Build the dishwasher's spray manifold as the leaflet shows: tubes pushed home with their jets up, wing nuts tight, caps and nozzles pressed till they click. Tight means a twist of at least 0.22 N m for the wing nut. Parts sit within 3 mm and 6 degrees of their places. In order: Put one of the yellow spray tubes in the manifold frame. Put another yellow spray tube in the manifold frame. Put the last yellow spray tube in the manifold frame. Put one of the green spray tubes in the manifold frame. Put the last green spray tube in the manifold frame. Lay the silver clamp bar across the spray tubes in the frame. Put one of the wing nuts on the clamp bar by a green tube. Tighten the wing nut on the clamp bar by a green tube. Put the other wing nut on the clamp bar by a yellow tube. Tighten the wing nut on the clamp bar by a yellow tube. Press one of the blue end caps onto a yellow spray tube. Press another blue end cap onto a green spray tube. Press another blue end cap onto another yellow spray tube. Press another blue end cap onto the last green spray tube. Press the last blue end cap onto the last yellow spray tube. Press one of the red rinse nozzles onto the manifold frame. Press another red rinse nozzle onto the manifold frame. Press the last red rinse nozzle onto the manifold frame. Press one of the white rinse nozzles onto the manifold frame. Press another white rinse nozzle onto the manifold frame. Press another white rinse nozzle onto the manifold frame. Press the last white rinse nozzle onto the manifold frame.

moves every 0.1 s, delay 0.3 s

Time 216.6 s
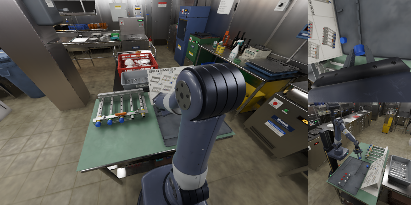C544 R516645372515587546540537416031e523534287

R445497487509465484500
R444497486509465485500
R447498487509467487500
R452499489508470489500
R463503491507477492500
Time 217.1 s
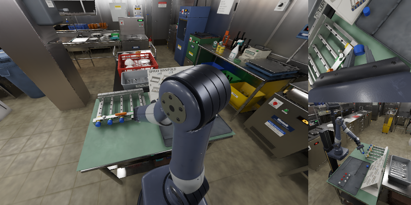C544 R484643364505574567594519473031e516534283

R477506494505485495500
R488510498502492497500
R497512500
R501510500
R502506500
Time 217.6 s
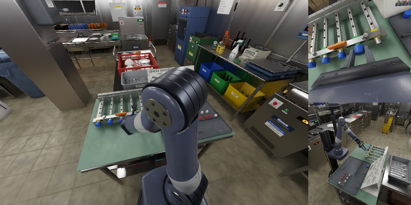C544 R461644358483565574598501521031e508536284

R502505500
R501505500
hold
hold
hold
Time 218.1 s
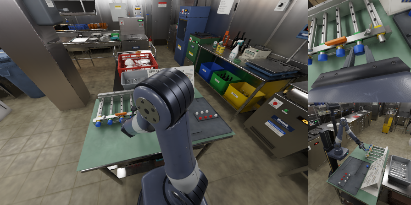C544 R460649358482565574597500523031e504538287

hold
hold
R503500501
hold
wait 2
R501500500
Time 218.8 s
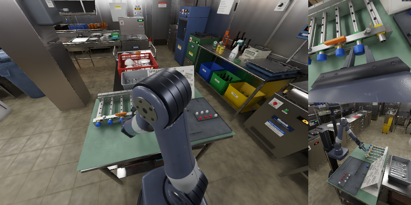C544 R460650358483565574597500523031e503538287

R501503500
R501505500
R501505500
R501505500
R501505500
R501505500
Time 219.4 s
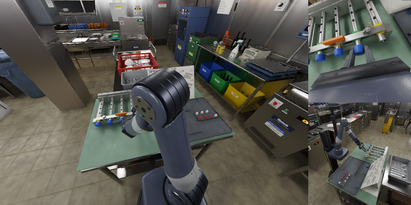C544 R461651358483565574597500523031e502539288

R501505500
R501505501
R501504501
R501504501
R500504502
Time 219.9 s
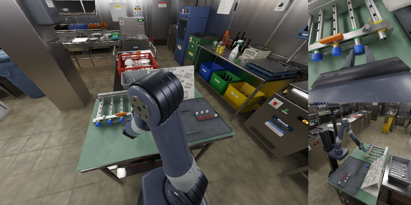C544 R461654358483565574597500523031e500540290

R500503504
R500501505
R500500505
R500499505
R500499505
